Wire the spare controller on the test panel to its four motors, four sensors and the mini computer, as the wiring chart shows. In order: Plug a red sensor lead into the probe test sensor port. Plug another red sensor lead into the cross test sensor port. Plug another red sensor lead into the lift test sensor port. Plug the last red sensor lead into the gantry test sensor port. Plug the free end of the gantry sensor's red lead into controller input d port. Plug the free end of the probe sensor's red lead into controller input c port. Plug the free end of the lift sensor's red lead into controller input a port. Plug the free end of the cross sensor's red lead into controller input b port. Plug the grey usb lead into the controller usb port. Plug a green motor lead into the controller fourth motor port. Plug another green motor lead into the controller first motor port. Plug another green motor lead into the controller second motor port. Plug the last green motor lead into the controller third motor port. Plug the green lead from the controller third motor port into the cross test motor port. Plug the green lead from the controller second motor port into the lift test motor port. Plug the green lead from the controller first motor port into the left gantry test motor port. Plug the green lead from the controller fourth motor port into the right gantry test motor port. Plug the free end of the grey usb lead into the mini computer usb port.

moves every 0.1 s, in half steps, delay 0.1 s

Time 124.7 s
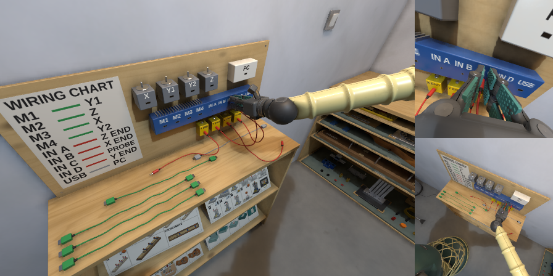C540 R527599422448530580584499555011e667540350

R490500513
hold
hold
R491500511
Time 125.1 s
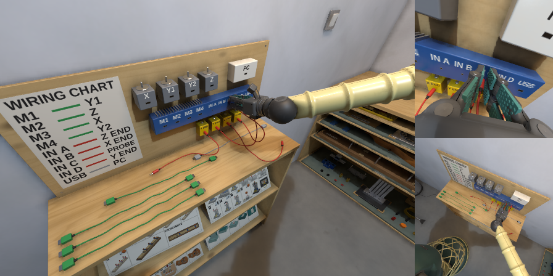C540 R527599422448531580584499555011e667540350

R493498508
R495498504
R497500501
R499500497
R500500496
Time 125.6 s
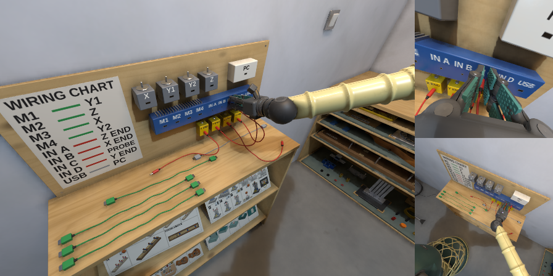C540 R527599422448529580584499555011e667541350

hold
hold
R499498495499500502521
hold
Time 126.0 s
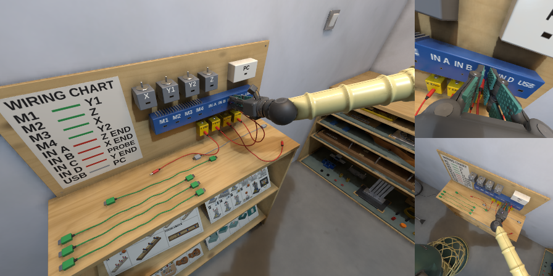C540 R527599421448529580584500555017e667541349

hold
R500500500
R501498498
R503494495
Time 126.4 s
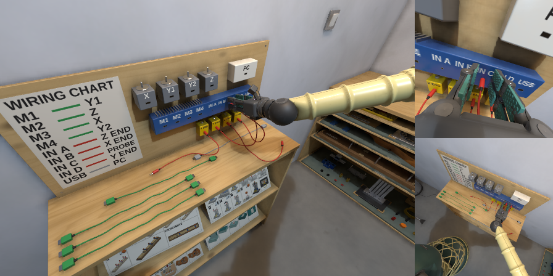C540 R528599421448529580584500555032e668541349

R506490490
R508488486
R509486485
R509486485
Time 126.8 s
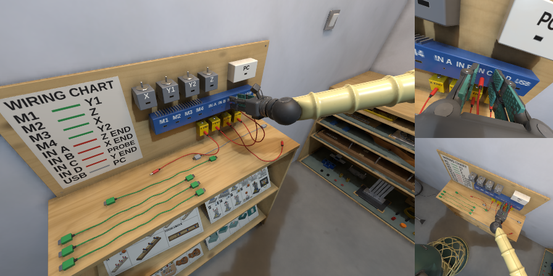C540 R529597418448529580584500555032e671542347

R506488485
R504490489
R501494494
R499496497
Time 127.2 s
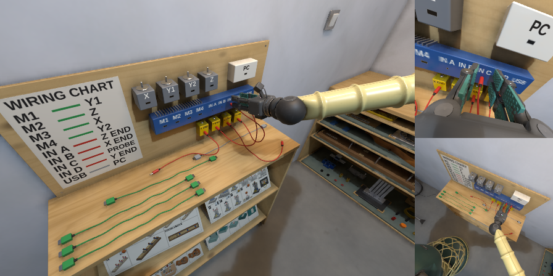C540 R531595416448529580584500555032e673543345

hold
hold
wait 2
R515498479501502498492
R530496457499504497500
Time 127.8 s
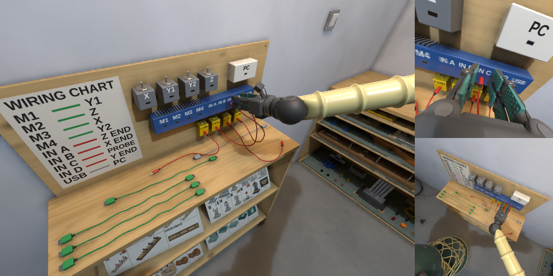C540 R532595415448529581584500554028e675543344

R546496446498506499500
R554500444500510500500
R556502449501514498500
R557504459499516497500
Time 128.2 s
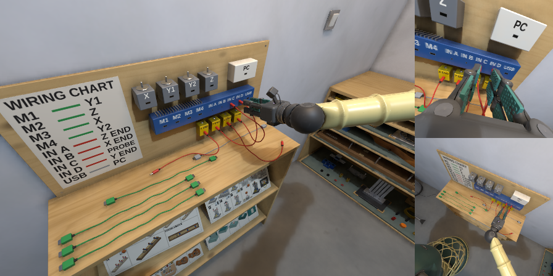C540 R543594403454530584588499548024e686554336

R562514469500522500500
R569530478500528500500
R573546487500530500500
R575556496500530500500
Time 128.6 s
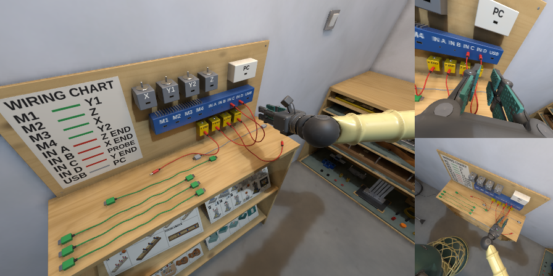C540 R557600397470530591595499531024e692565329

R572562503501530498500
R567566509501530498500
R555566517500532500500
R547562523498532499500
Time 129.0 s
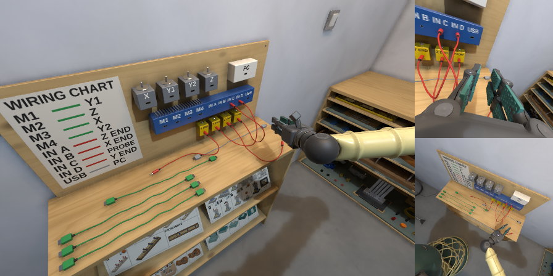C540 R572614399490529595599499510024e693567329

R542562527498530499500
R539566528500528500500
R539570525500528500500
R537570524499528497500
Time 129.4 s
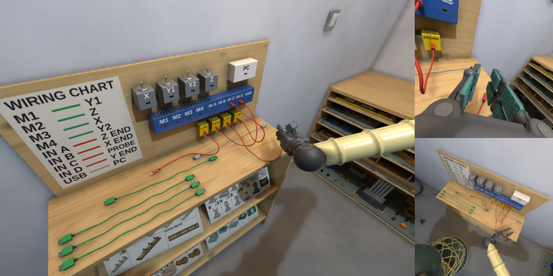C540 R581628405510530595599500489024e683558340

R528554519499524497500
R520538514498518499500
R511520509
R503506502
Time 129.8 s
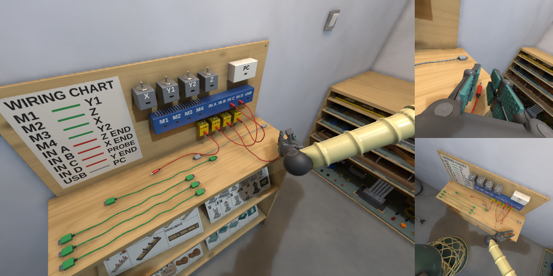C540 R586637408522530593597499477024e674555347

hold
hold
hold
hold
R500506500502502501500
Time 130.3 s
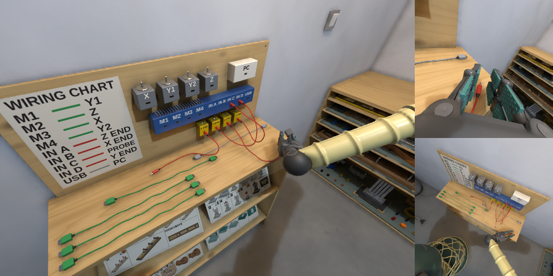C540 R586637408522530593597498477024e674555347

R499512502
R499518502502504501500
R502520501
R500518500
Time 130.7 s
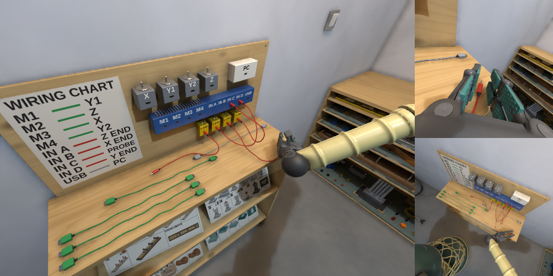C540 R586641409524529592597499475024e671555350

R498512499
R498506499
hold
hold
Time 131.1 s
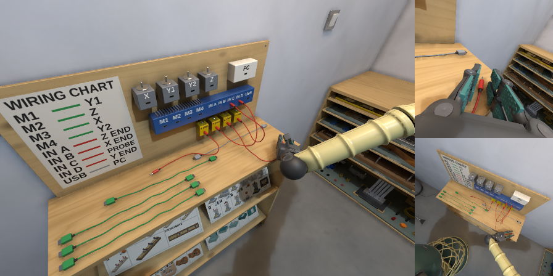C540 R586643409524529592597499475024e669556351

R500500500500500500476
hold
hold
R499498497
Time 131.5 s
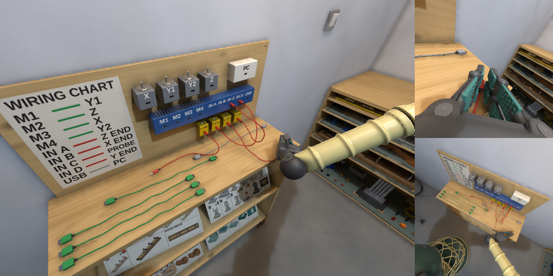C540 R586643409524529592597499475010e669556351

hold
hold
hold
R498480499
R497458498
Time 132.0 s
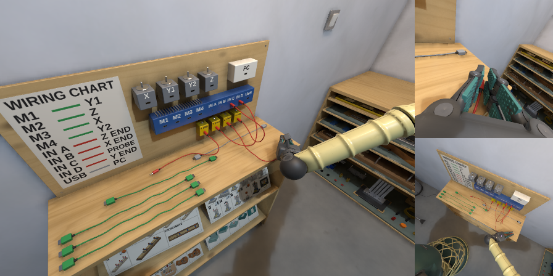C540 R586643409524529592597499475010e670555350

R492442493500496500500
R486432492500492500500
R478428489500484500500
R471428485501478498500
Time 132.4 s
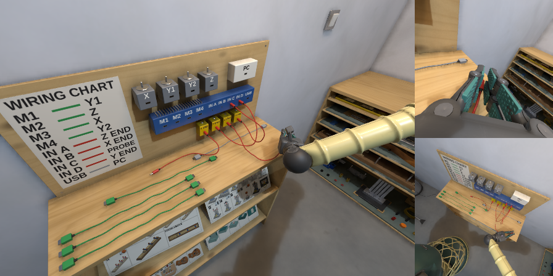C540 R583628407518530594598499481010e679556343

R464428483503476499500
R456430481502474501500
R448438481500474500500
R447448480501474498500
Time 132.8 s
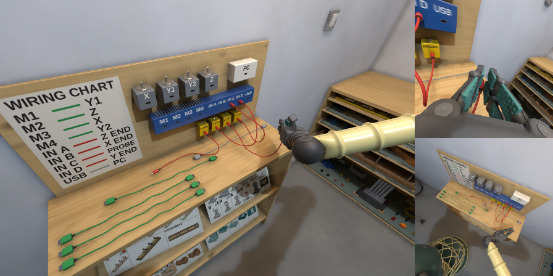C540 R575614404503530595600499497010e687559335

R443458478500476500500
R443464475500476500500
R438464475500476500500
R432468474500476500500
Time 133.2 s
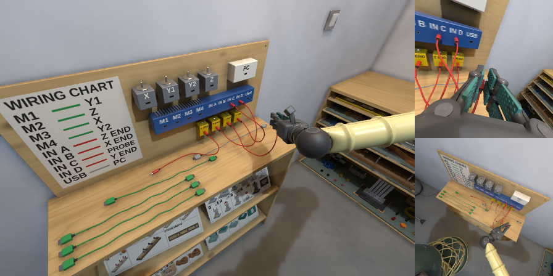C540 R563605399486530594599498515010e686556336

R427472473500476500500
R426472475500476500500
R423476480500476500500
R423482485500476500500
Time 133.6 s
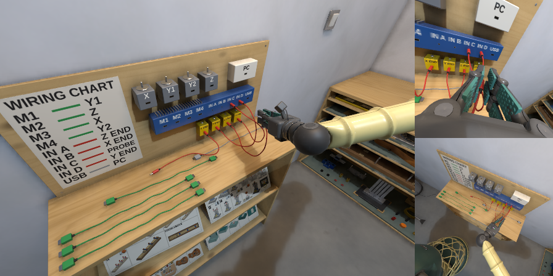C540 R547599394470530591595498532010e678546342

R425488493500478500500
R431492499500480500500
R431498506500482500500
R429502514502486501500
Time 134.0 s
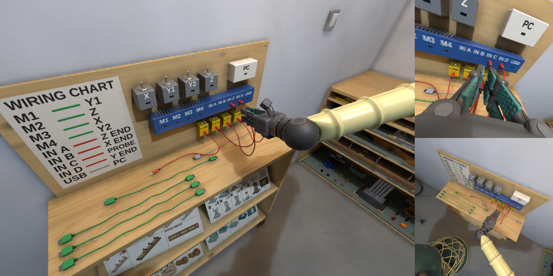C540 R529597393455530584588498548010e668537348

R427508524501490503500
R429514530499490502500
R446514528500492500500
R466508522502494501500e466488515
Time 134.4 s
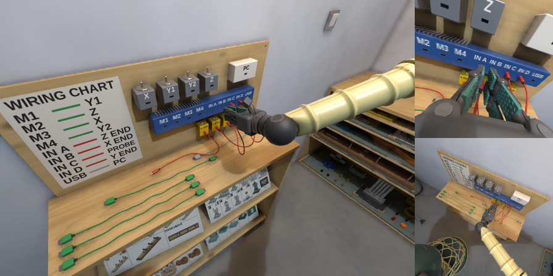C540 R515599399449529581584499554010e653532356

R484504511e483492506
Re496498502
hold
hold
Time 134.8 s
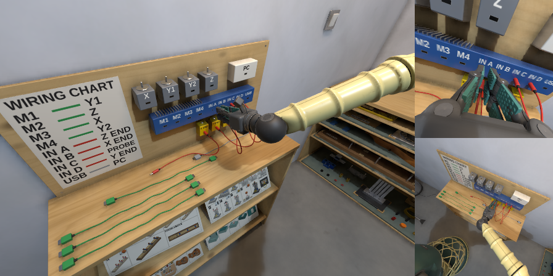C540 R513600401448528580584499555010e651531357

R496500502
R491498507
R489498510
R488498512
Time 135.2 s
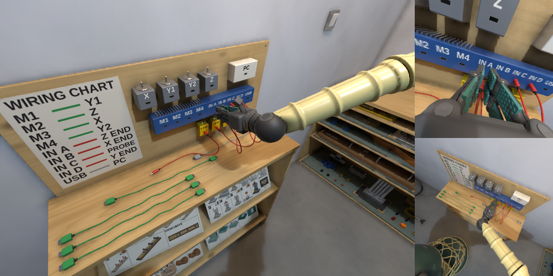C540 R511600402448528580584499555010e650531358

R488498512
R490496513500502500500
R492496509
R492498505
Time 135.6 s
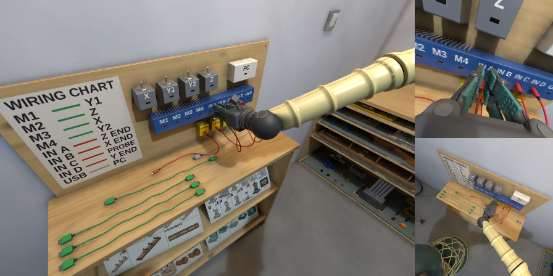C540 R509599405448528581584499554010e647529359

hold
hold
R500498500
hold
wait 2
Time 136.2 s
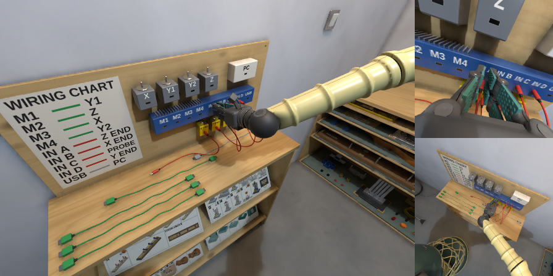C540 R509599406448528581584499554010e647529359

R501500498499500502500
R501502498
hold
hold
hold
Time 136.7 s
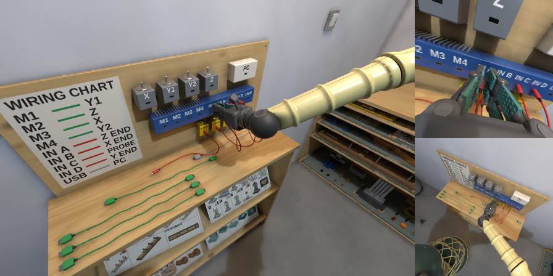C540 R509599406448528581584500554010e647530359

R500498500
R498498503
R497500505
R497500505
R497500505
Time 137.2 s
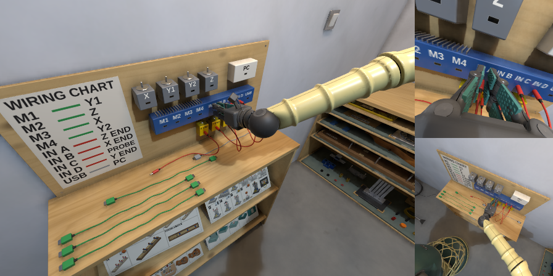C540 R509599407448529581584500554010e647530359

R497498505
R497500505
R497500505
hold
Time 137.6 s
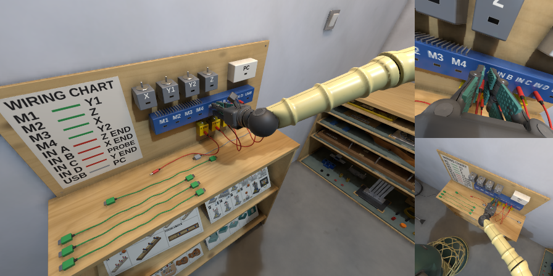C540 R508599407448529580584500554011e646530359

hold
R497500505
R496500507
R495500509
R495500509
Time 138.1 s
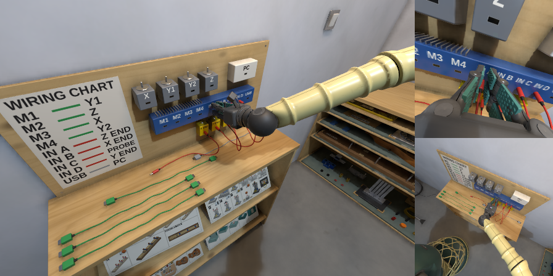C540 R508599408448529580584500554010e646530359

R495500509
R494500510
R493500512
R492500514
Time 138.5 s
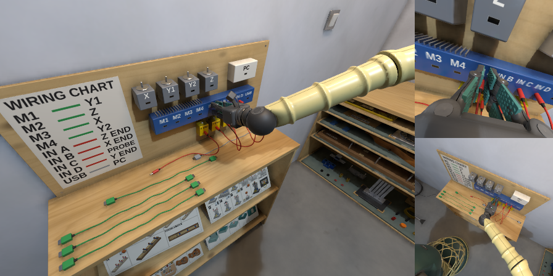C540 R507599409448529580584500554010e645529359

R491500515
R492500514
R492500514
hold
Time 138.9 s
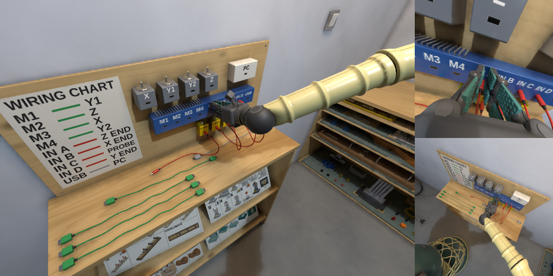C540 R507599409448530580584500554010e644529360

hold
R494502510
R495500509
R498500503
R500500500
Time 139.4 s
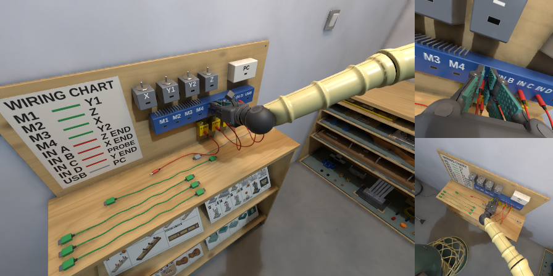C540 R507599409448529580584500554010e644529360

R499500497
R500500496
hold
hold
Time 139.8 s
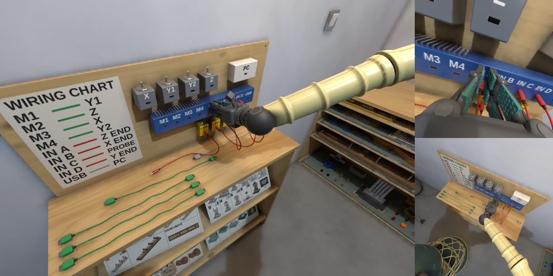C540 R507599409448528581584500554011e645529360

R500500496500500500521
hold
hold
hold
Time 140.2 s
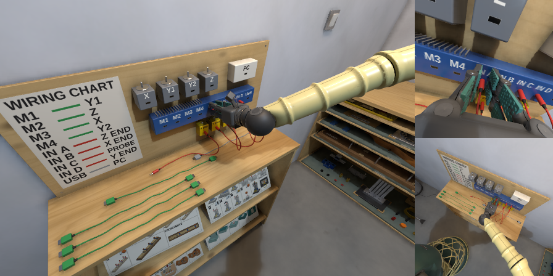C540 R507599409448528581584500554032e645530360

R501498498
R503496495
R506492490
R507488483
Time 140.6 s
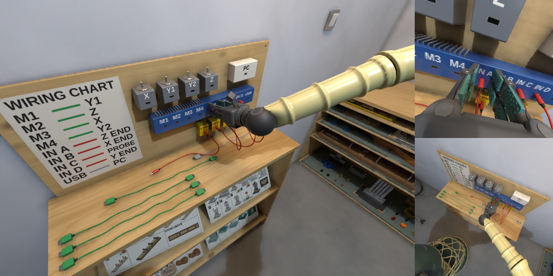C540 R508598408448528581584500554032e646529359

R508486482
R509486485
R508488486
R506490490
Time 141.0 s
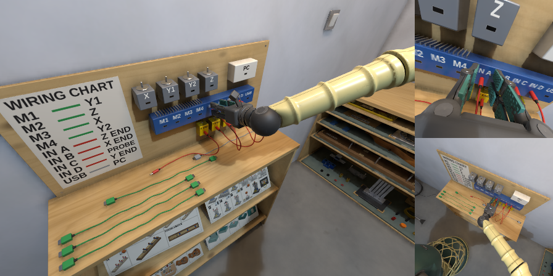C540 R510596404448528581584500554032e649529357

R504492493
hold
hold
hold
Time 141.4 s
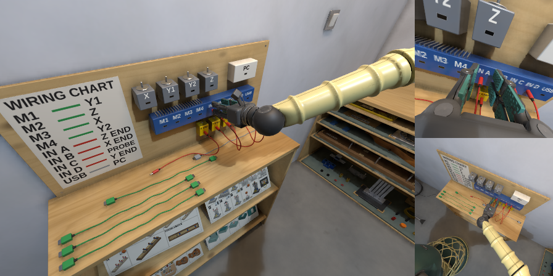C540 R511595404448528581584500554032e650529357

R505496473498494499495
R510492441498488496500
R511490423496482495500
R504494423494476494500
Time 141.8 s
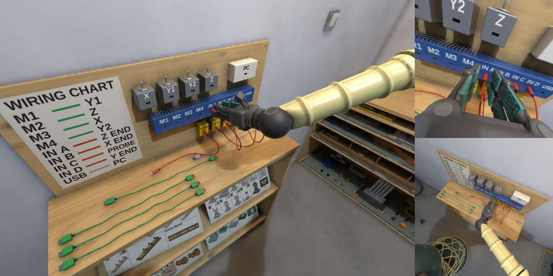C540 R512594393443531576580499561027e656529353

R482500440497472494500
R459506459497468493500
R441514470496466495500
R437520469496466495500
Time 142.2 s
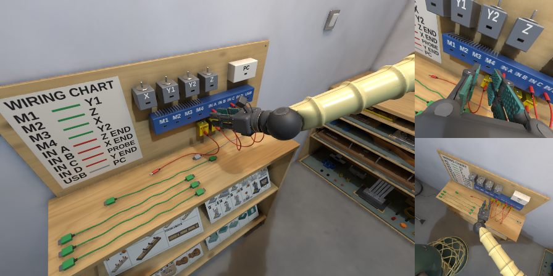C540 R503596382427536558561498579027e657528353

R435524468498466496500
R431528468498464496500
R430530470498464496500
R429532467499464495500
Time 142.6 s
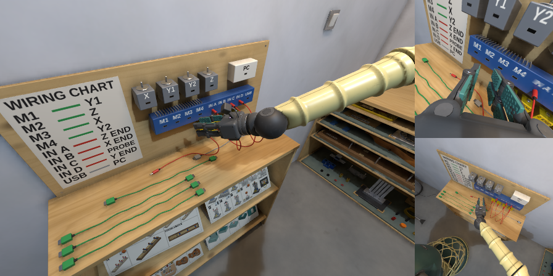C540 R490601376417539540542498591027e647527358

R430536473499466495500
R432540478496466495500
R435542480498464496500
R439542482498464496500
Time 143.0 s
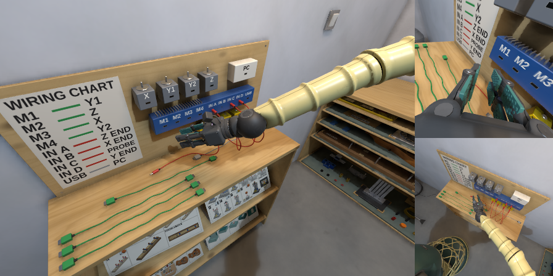C540 R474610371411543514515498599027e634530365

R440548488499466495500
R440554492500466496500
R439562497500466496500
R441570502500466496500
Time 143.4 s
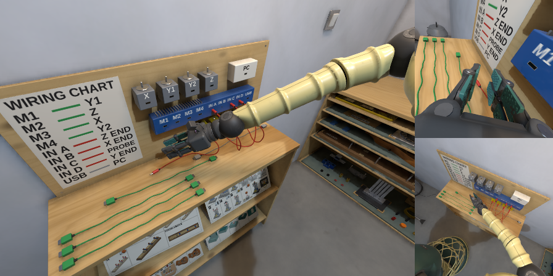C540 R462621370412546494492499600027e620539371

R442576507500466496500
R444578511500468496500e433580523
R457564509501474498500e446568517
R474544505501482498500e462544510
